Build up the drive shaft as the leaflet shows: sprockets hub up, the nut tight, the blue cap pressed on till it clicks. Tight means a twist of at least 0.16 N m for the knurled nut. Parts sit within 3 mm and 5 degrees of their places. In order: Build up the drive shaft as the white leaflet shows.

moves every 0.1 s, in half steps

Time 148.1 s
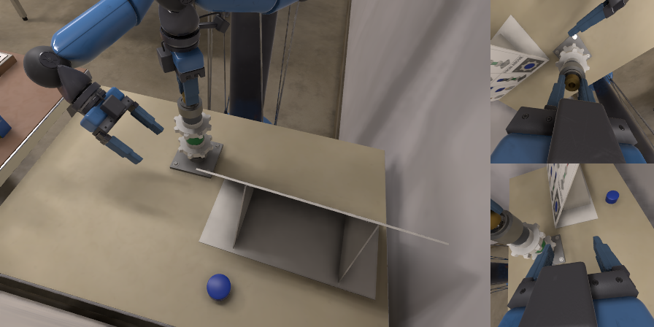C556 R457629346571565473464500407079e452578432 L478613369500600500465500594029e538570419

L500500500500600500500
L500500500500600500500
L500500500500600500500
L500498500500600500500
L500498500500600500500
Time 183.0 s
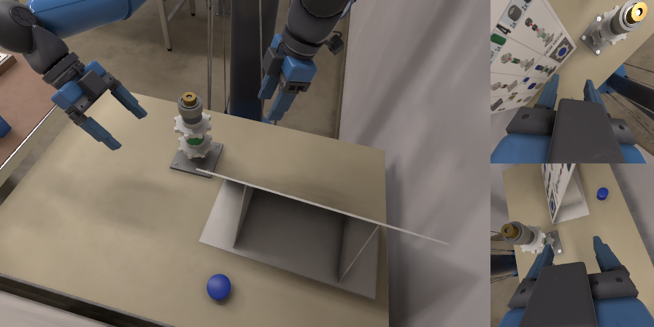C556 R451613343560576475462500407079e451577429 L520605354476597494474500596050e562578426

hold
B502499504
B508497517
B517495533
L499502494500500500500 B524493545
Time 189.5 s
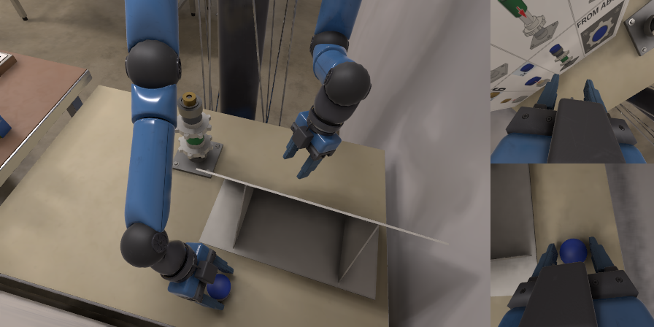C556 R499667279556582486474500403064e464589362 L539640342478597489454500589050e565613421

R498500501
R498500501500500500460
R500500500500500500460
R500498500500500500460
R501500502500500500490
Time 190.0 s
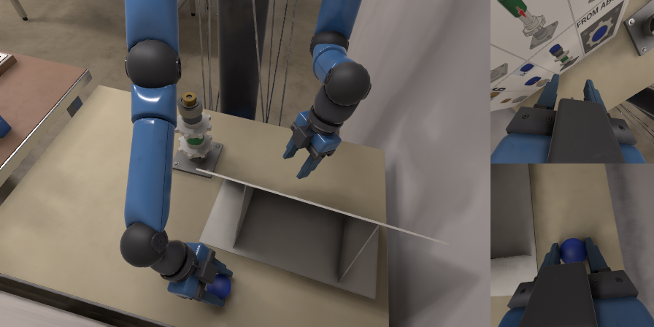C556 R499667279556582486474500403050e464589362 L539640342478597489454500589050e565613421

R500500500500500500490
R500498500500500500490
hold
hold
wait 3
R500496500 L501496502
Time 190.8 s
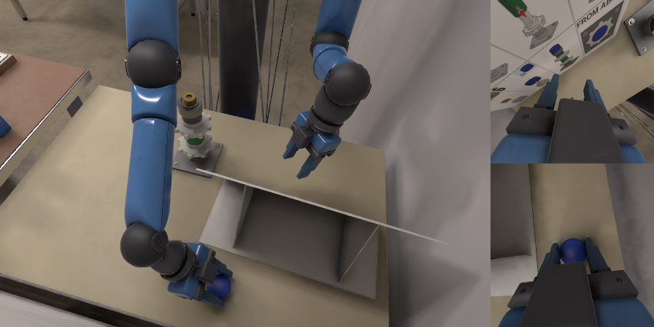C556 R499667279556582486474500403050e464589362 L539640342478597489454500589050e565613421

R500486500e500492504 L500486500e500488500
R500474500e500476504 L500474500e500472500
R500462500e500466504 L500462500e500462500
R499452503e500468509 L501452502e499460498
R499452503500500500500e500468509 L501452502e499460498
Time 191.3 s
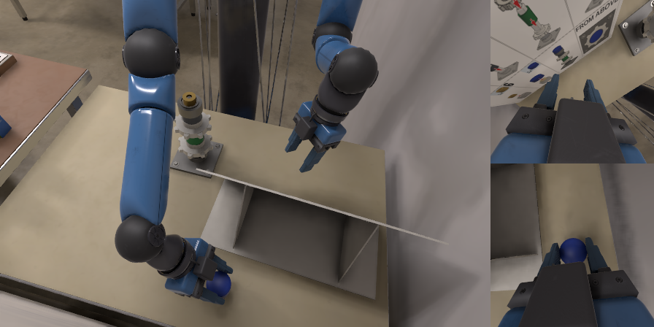C556 R499658279555582485474500403050e464583363 L539631342478597489454500589050e565606420

R500458500e499464503 L499458503e500460500
R500464500e500460500 L500464500e500462500
R500462500e500460500 L500464500e500460500
R500462500e500460500 L500462500e500460500
R501460502e500462500 L500460500e500460500
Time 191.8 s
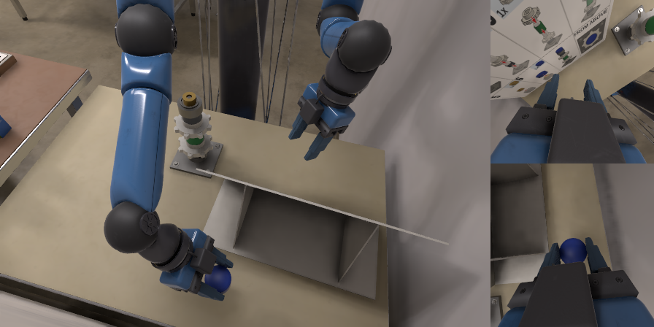C556 R499647279555582485474500403050e464573364 L539620342478597489454500589050e565595420

R501460502e500462500 L500462500e500460500
R500460500e500462500 L501460502e500460500
R500460500e500462500 L501460502e500462500
R500462500e500462500 L500462500e500462500
R500464500e500462500 L500464500e500462500
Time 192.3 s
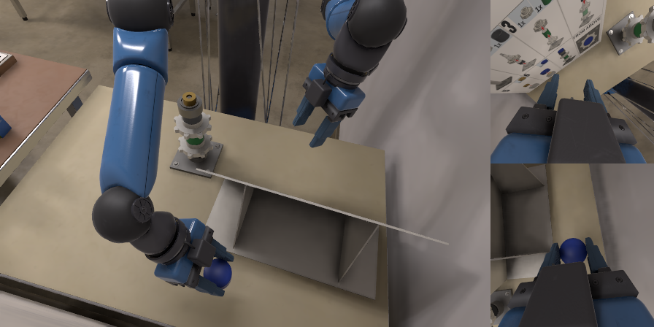C556 R499636279555582485474500403050e464562364 L539609342478597489454500589050e565584420

R500468500e501460497 L498468501e501462502
R500480500e499460494 L498480501e501466506
R501492502e500476496 L500492500e500482504
hold
hold
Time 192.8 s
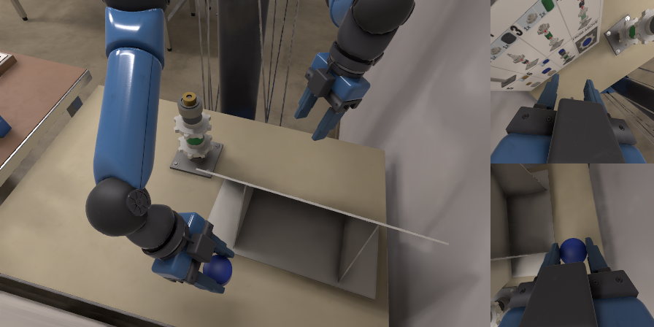C556 R499632280555582485474500403050e464554363 L539605342478597489454500589050e565578421

R499498498
hold
R496496502500502500500
R483488510500508500500
R463480519498516501500
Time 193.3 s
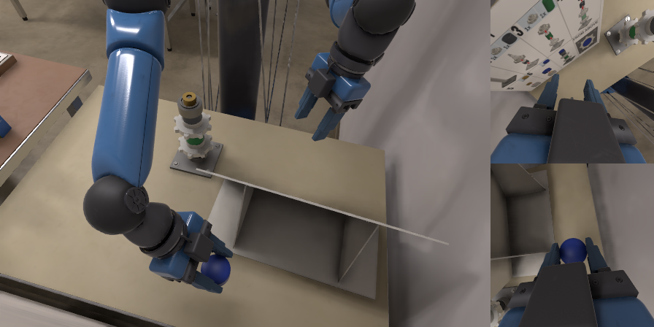C556 R497631280555582484471500404050e464557366 L539605341478597489454500589050e565578421

R446474531500526500500
R434468538500532500500 L499498503
R430464545500534500500
R434464549500536500500
R442468552500536500500
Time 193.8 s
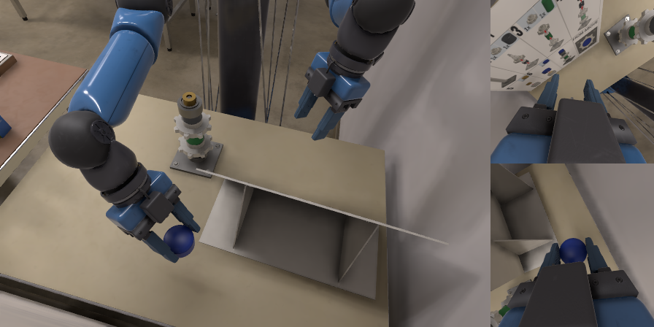C556 R480622291547582468444499417050e459573389 L539604342478597489454500589050e565578421

R453468556502536499500
R464470562502536499500
R476470568500536500500
R487472574500536500500
R496474579500536500500
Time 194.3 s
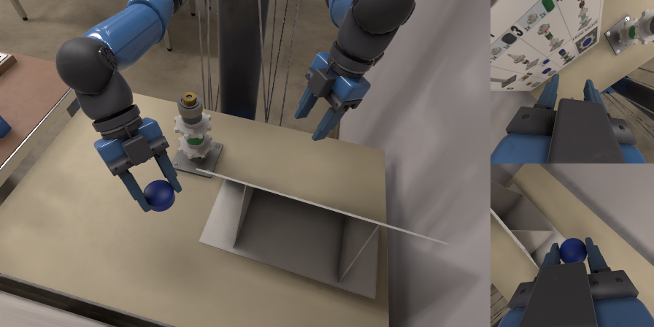C556 R471614309534582454419500441050e461580414 L539605342478597489454500589050e565578421

R502474578500534500500
R505474579500534500500
R506476581500536500500
R507476580499536498500
R510478581499534498500
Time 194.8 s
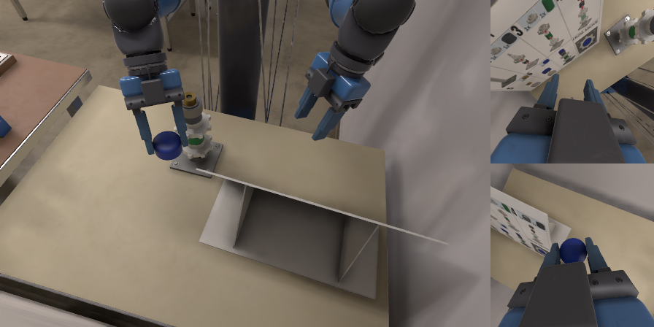C556 R473607331516582445404500471050e462579441 L539605342478597489454500589050e565578421

R510480581502534499500
R510484581502536499500
R509490579500536500500
R508498577500534500500
R507504574500534500500
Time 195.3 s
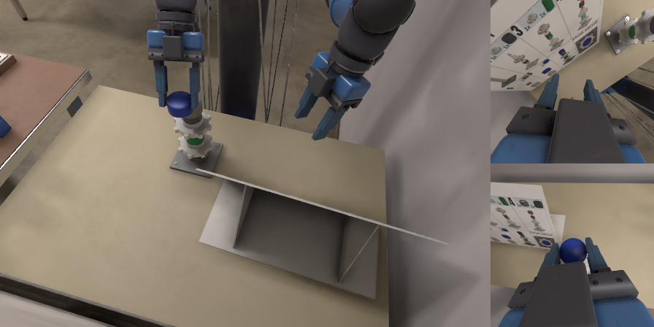C556 R475603353497582443400500505050e450573460 L539604342478597489454500589050e565578421

R506510561500530500500
R504516549500524500500
R505516535500518500500
R503512521500512500500
R502506510
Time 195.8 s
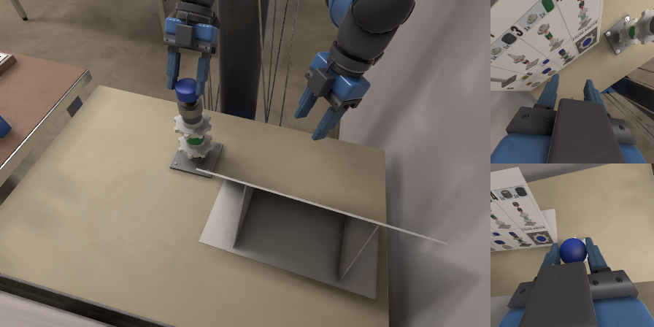C556 R477606366485582444403500525050e435570460 L539604342478597489454500589050e565578421

hold
hold
R500502500
R500514500501500497500
R499526503
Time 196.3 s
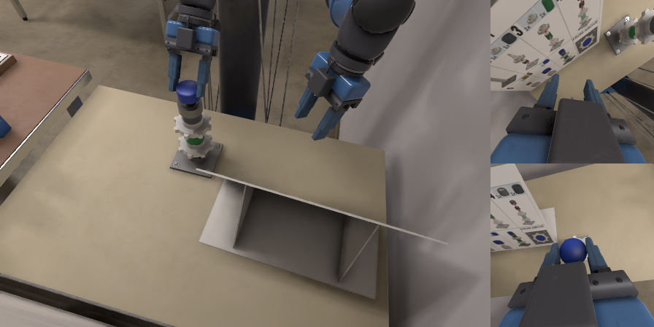C556 R477609366486582445403501526050e435570460 L539604342478597489454500589050e565578421

R499528503
R501522502
R500518500
R500514500
R500520500
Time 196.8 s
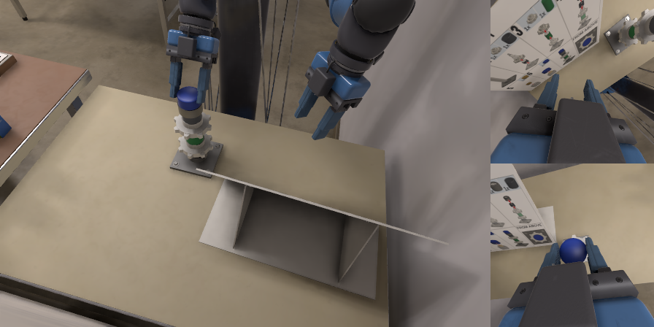C556 R477613366486581444403501526050e434569461 L539604342478597489454500589050e565578421

R500524500
hold
hold
R500518500
R500510500
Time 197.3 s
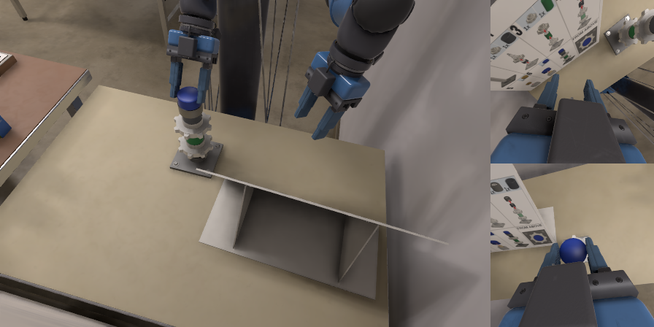C556 R477613366485581443403501526050e434569460 L539605342478597489454500589050e565578421

R500502500
R501494502
R501494502
hold
hold
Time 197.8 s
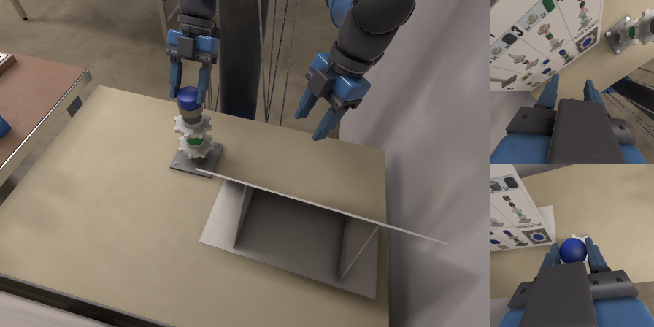C556 R477613366486582445403501526050e435569460 L539604342478597489454500589050e565578421

R501494502500500500522
hold
hold
hold
hold
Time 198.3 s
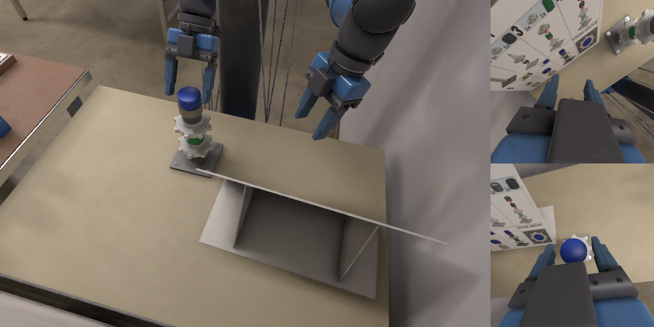C556 R477612366486582445403501526072e435569460 L539604342478597489454500589050e565578421

hold
R499498503
R503480512
R506460519
R499444498498496501500
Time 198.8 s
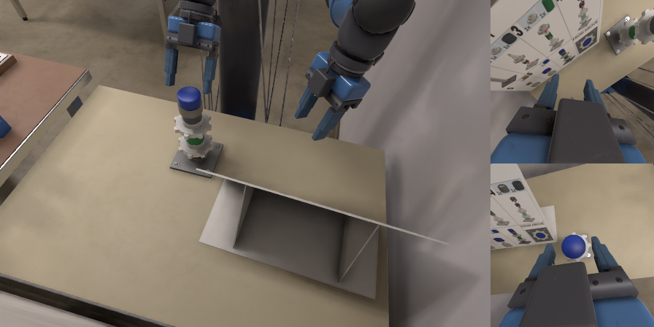C556 R477606368486582445403501525072e432569459 L539605342478597489454500589050e565578421

R492438467498494501500
R488452444500492500500
R487470436500492500500
R488482444498494501500
R492488462498496501500
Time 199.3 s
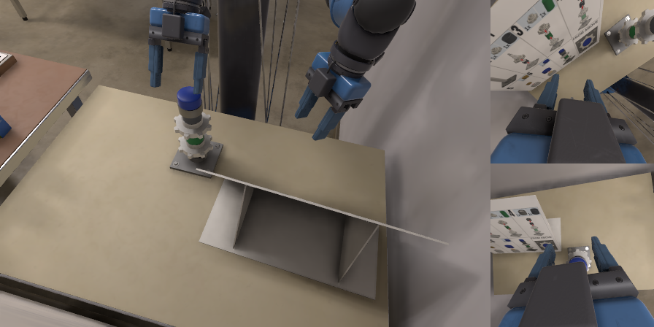C556 R474596354490582443402501519072e448574457 L539605342478597489454500589050e565578421

R494494483
R497498497
hold
hold
hold
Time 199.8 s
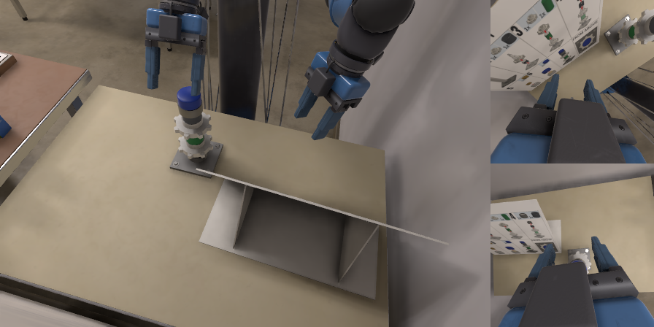C556 R474595353490581443402501518072e450575456 L539604342478597489454500589050e565578421

hold
hold
hold
hold
hold
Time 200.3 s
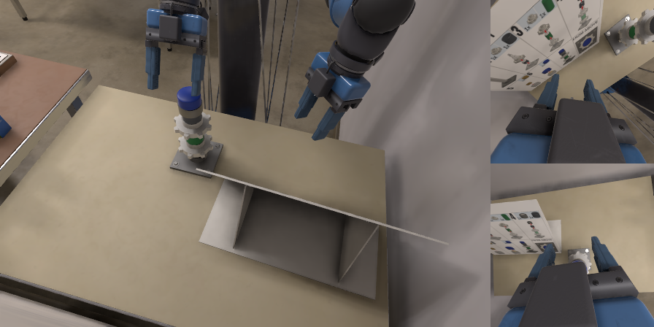C556 R474595353490581443402501518072e450575456 L539604342478597489454500589050e565578421

hold
hold
hold
hold
hold
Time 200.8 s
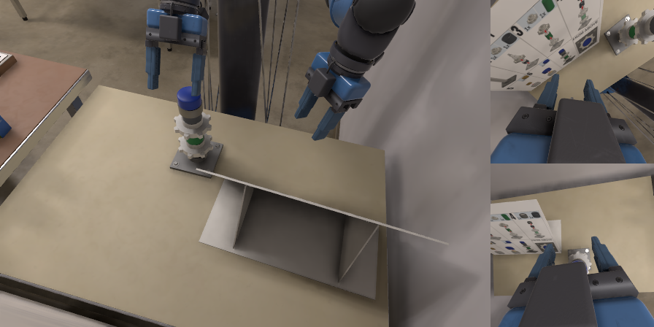C556 R474595353490581443402501518072e450575456 L539604342478597489454500589050e565578421

done
